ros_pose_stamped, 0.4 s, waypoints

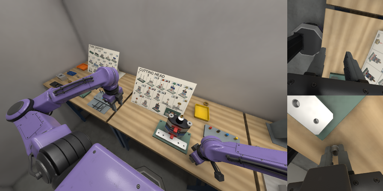R 349 -156 17, 0 -1 -100, 82 -58 0, 17. L 335 335 200, 0 0 -100, 100 0 0, 42. Base. Camera 120 39 651, 59 33 -73, 49 -87 0
right_pose: {position: {x: 0.3485, y: -0.1556, z: 0.0168}, orientation: {x: 0.888, y: 0.460, z: -0.001, w: 0.002}}
right_gripper: {position: 0.0167}
left_pose: {position: {x: 0.3354, y: 0.3346, z: 0.2003}, orientation: {x: 0.706, y: 0.708, z: 0.000, w: 0.000}}
left_gripper: {position: 0.0419}
base: {forward: 0.0000, left: 0.0000, turn_left: 0.000}

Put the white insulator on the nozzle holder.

right_pose: {position: {x: 0.3628, y: -0.1294, z: 0.1730}, orientation: {x: 0.888, y: 0.460, z: -0.001, w: 0.002}}
right_gripper: {position: 0.0000}
